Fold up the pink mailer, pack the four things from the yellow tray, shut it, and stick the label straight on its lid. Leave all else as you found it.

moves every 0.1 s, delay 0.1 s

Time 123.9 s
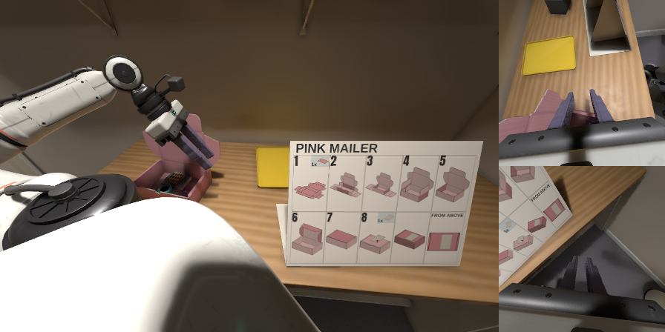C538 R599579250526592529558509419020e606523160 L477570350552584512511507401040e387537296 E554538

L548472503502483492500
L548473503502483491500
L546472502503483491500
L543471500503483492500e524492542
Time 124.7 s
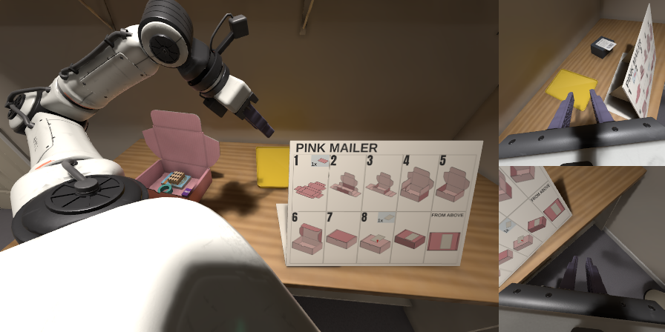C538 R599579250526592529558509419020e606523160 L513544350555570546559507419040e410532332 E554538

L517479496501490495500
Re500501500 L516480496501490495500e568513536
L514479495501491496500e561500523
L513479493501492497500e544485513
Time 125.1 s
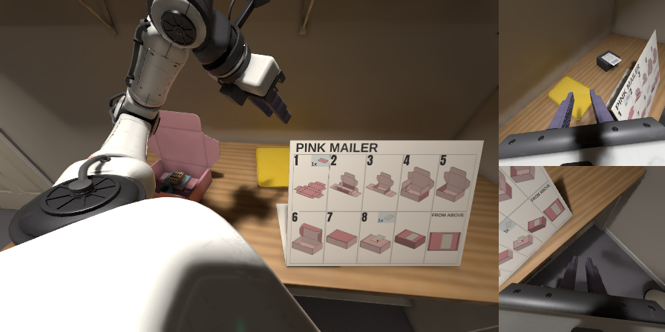C538 R599579250526592529558509419020e606523160 L520535348553565554570503429040e439538348 E554538

L513480493502492497500e525470504
L513479494502491497500e516462499
L514478494501491496500e514461496
L510484496501494497500e508473496
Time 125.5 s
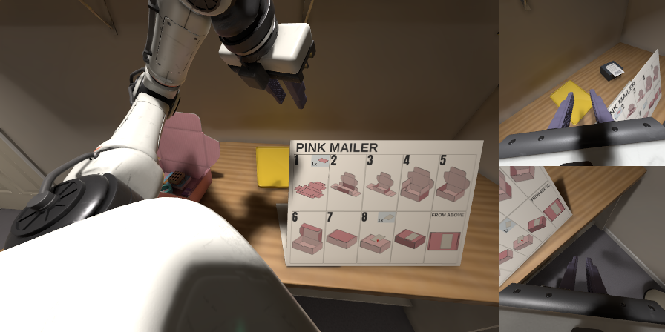C538 R599579250526592529558509419020e606523160 L526525345548562563579501439040e449522349 E554538

L503493498e502490498
L500499500e499498499
hold
hold
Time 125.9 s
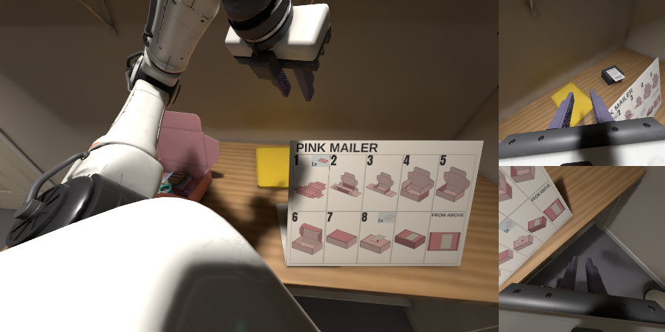C538 R599579250526592529558509419020e606523160 L527523344547561564580500441040e450519348 E554538

B500500494
B500500481
L501500499 B500500465
R501500499 B500500451
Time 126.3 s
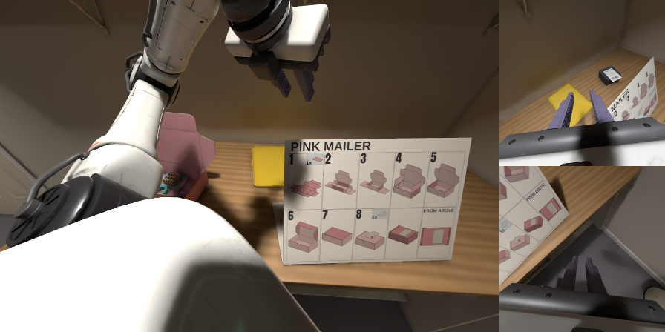C538 R599579250526592529558509419020e606523160 L527524344547561564580500440040e450520348 E554538

B500500441
R500500499 L501500500 B500500435
B500500434
B500500437
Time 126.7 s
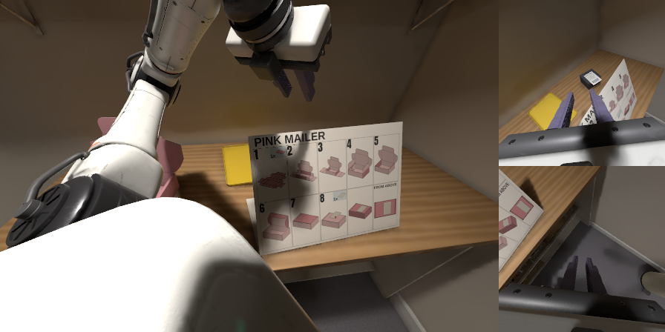C538 R599579249526592529558509419020e606523160 L527524344547561564580500440040e450519348 E554538

B500500445
B500500456
L499500500 B500500470
B500500486
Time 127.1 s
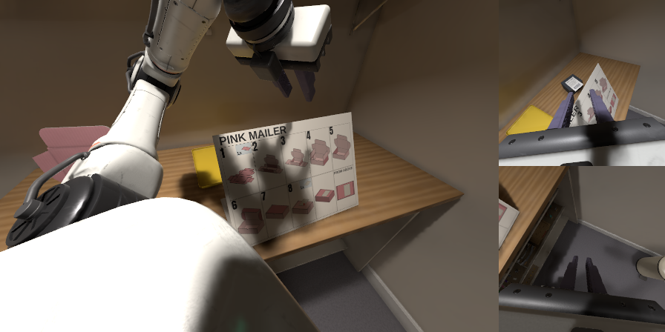C538 R599579250526592529558509419020e606523160 L527524344547561564580500440040e449519348 E554538

R500500501 L498500501 B496500494
B487500489
R499499500 L499499499 B477500478
R499499498 B466501467
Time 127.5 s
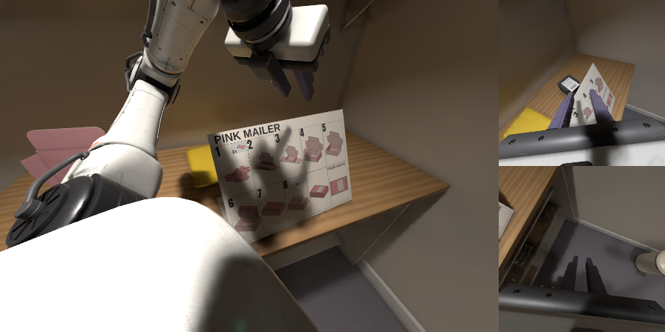C538 R599579250526592528558509419020e606523160 L527524344547561564580500440040e449520348 E554538

L500499498 B457502459
B450502452
R499499499 B444503445
B439503440
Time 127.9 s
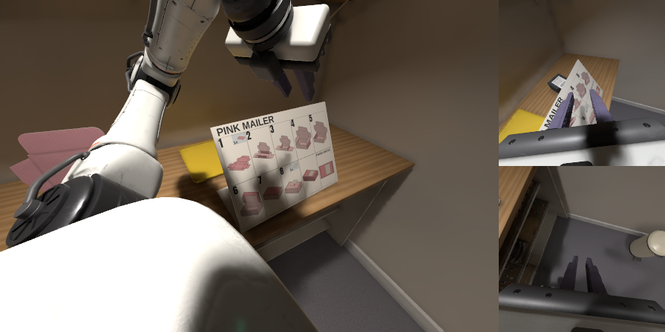C538 R599579249526592529558509419020e610523165 L527524344547561564580500440040e449519349 E554538

L500500500 B436504438
B435504437
B436504437
L500500500 B438504438
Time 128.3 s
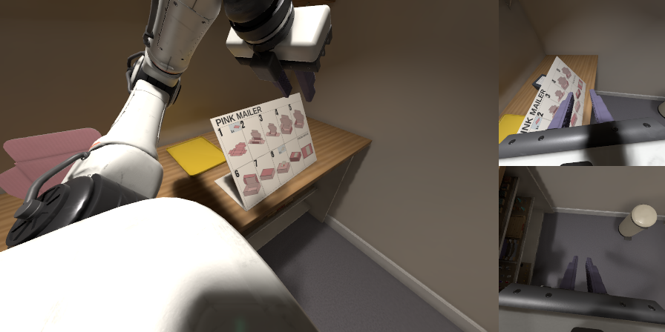C538 R599579249526592529558509419020e610523165 L527524344547561564580500440040e450520350 E554538

B441503442
B447503448
B454502455
L500501502 B462501462
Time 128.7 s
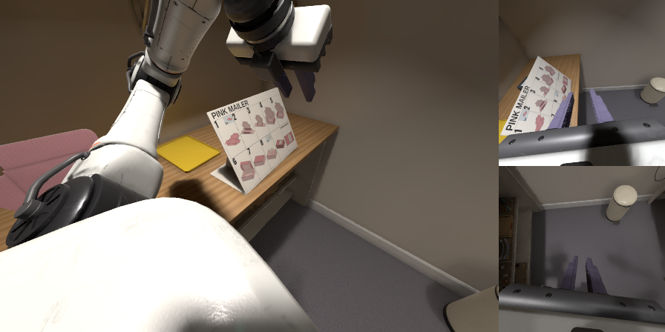C538 R599578249526592529558509419020e606523160 L527523344547561564580500440040e450519349 E554538

B470501471
B480501481
R500501502 L500501501 B491500491
L500501501 B499500500
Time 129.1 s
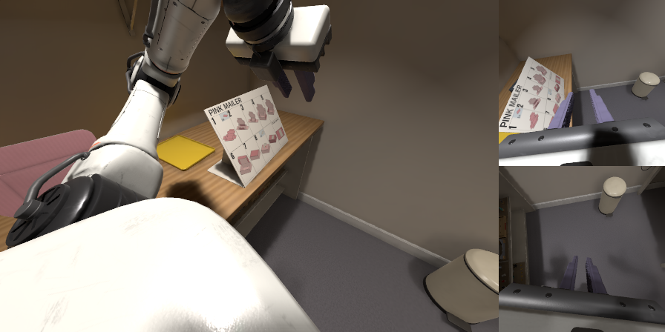C538 R599578250526592529558509419020e606523160 L527523344547561564580500440040e450520349 E554538

B501500507
B500500514
R499499500 B500500520
B500500526
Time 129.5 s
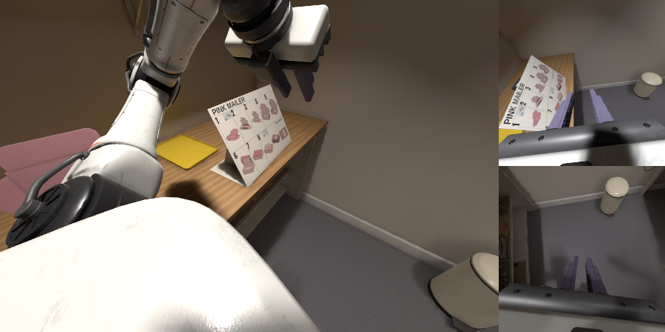C538 R599579250526592529558509419020e606523160 L527524344547561564580500440040e450520348 E554538

R500500501 L500500501 B499500532
B499500537
B500500543
L500500501500499500500 B500500548
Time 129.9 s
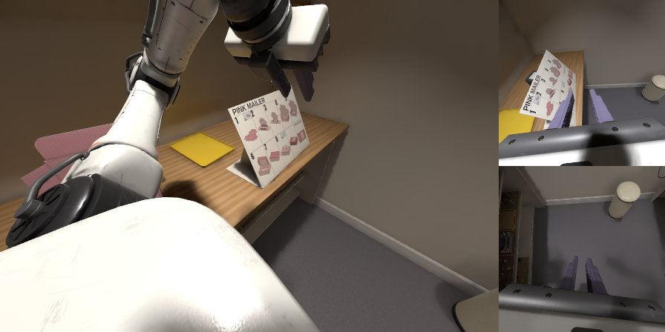C538 R599579250526592529558509419020e606523160 L527523344547561564580500440040e449520348 E554538

B500500553
L499500500 B500500558
R500500501 B500500563
B500500567
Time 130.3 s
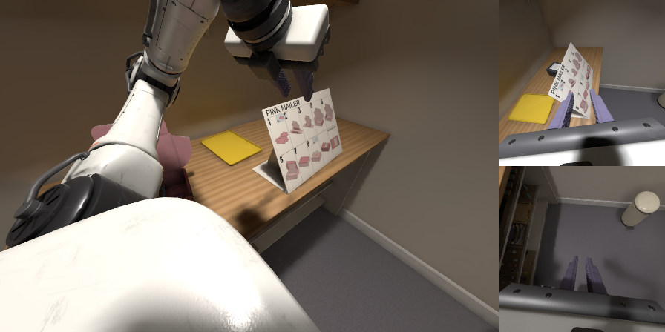C538 R599579250526592529558509419020e606523160 L526523345547561564581500441040e449520348 E554538

B500500570
B500500573
B500500576
B500500578
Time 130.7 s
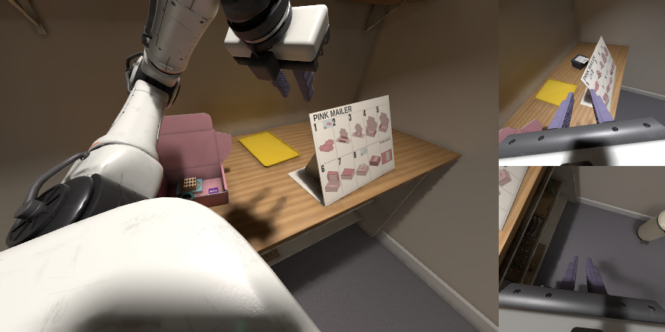C538 R599579250526592529558509419020e606523161 L526524345547561564581500441040e449520348 E554538

L499500500 B500500580
B500500581
B500500582
B500500583
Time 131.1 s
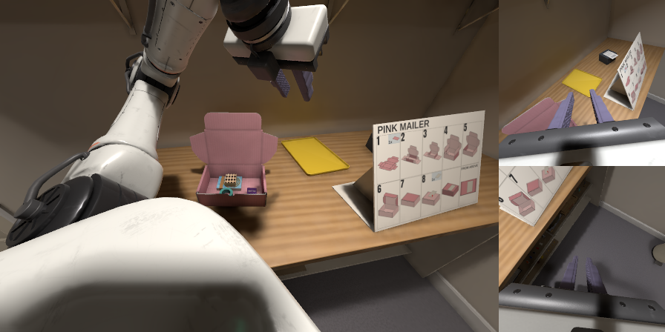C538 R599579250526592528558509419020e606523161 L526524345547561564581500441040e449520348 E554538

B500500583
B500500582
B499500580
B499500579
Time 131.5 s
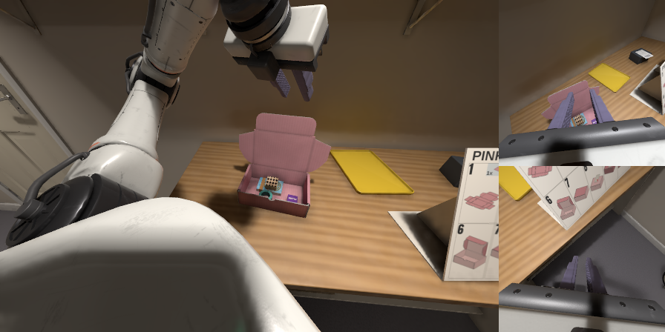C538 R599579250526592528558509419020e606523160 L526524345547561564581500441040e449520348 E554538

B500500577
B501500575
B500500572
B500500568
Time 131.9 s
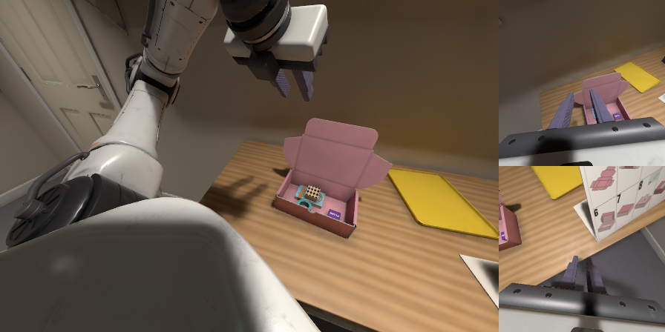C538 R599579250526592528558509419020e606523160 L526524345547561564581500441040e449520348 E554538

B500500564
L501500500 B500500560
B500500556
B500500552
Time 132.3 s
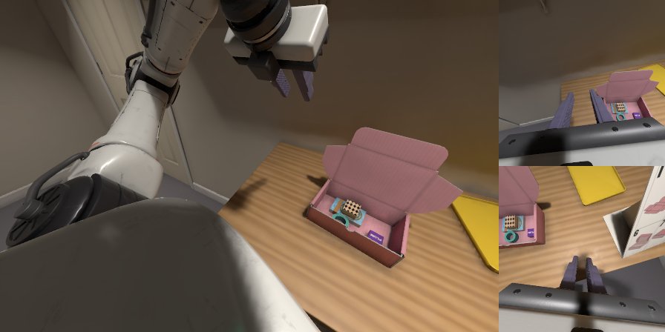C538 R599579250526592528558509419020e606523161 L526524345547561564581500441040e449520348 E554538

B500500546
B500500540
R500500499 L501500499 B500500535
B500500529
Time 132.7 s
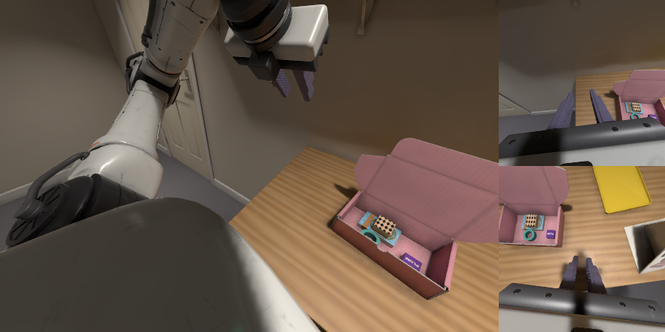C538 R599579250526592529558509419020e606523160 L527524344547561564581500441040e450520348 E554538

B500500523
B500500517
R500500499 L501500500 B500500511
hold
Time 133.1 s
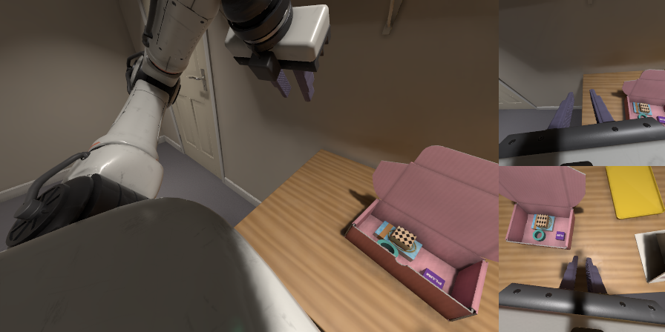C538 R599579250526592529558509419020e606523160 L527524344547561564581500441040e450519348 E554538

hold
hold
hold
E498500
E485501
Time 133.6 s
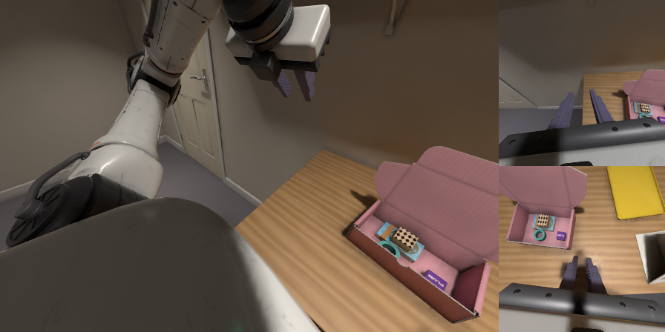C538 R599579250526592529558509419020e606523160 L527524344547561564581500441040e450519348 E554538

E459502
E427503
E396504
E374505
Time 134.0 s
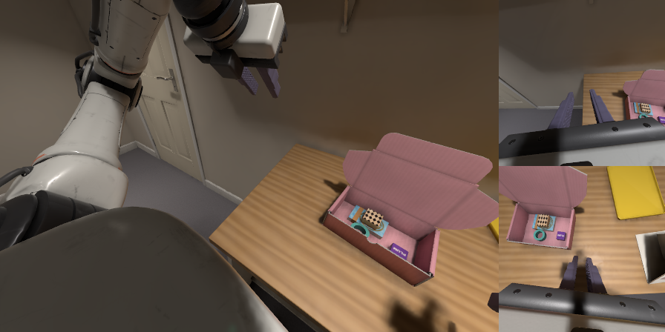C538 R590578275518592535577509437020e620523191 L495523347528561574594500465040e420519331 E539538

E364505
E367505
E384504
E413504
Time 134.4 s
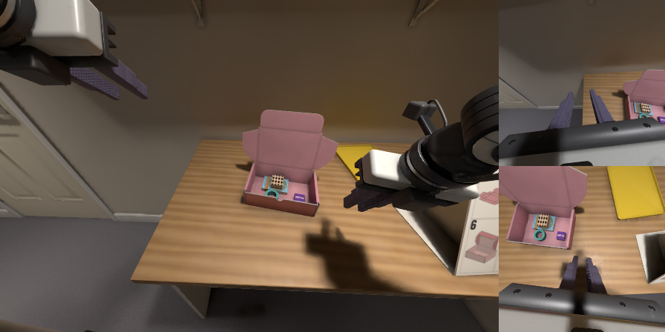C540 R549578316496592539599509490020e621522263 L430523325482561577598500522040e377519270 E506540

E448502
hold
hold
hold
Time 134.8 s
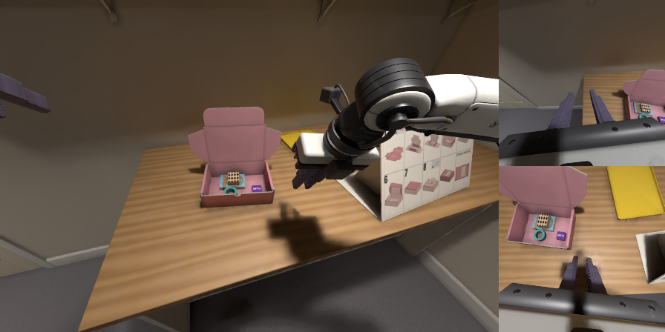C540 R533578324489592537599509508020e613522283 L414523311469561573592500539040e371519247 E496540

hold
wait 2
R502497513503499501480 L505509513500503499460e498502497
R504494526507499502500 L510519526500507497500e496508495
R505493532508498503500 L513526534500509497500e497512499
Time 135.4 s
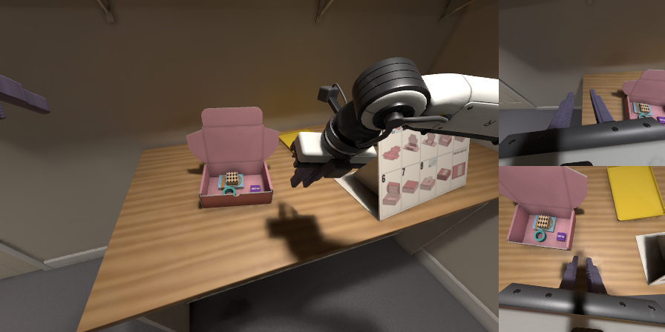C540 R533577328488591540599510509020e614523283 L416526315472561574593499536040e371520246 E495540

R505492534509498504500 L515530538500509496500
R505491536510498504500 L516531539500510496500
R506491538511498504500 L516530539500511496500
R506490539511498504500 L516530540501511496500
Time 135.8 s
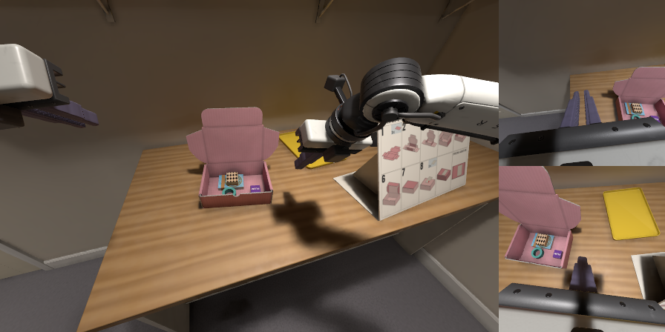C540 R535573343481583552598513514000e617526281 L422539331486563576597494523000e370527249 E495540

R506490538511498504500 L516531540501511496500
R505490538511498504500 L516531540501510496500
R505491536510498504500 L516530540500510496500
R504491533510498503500 L516530540500510496500
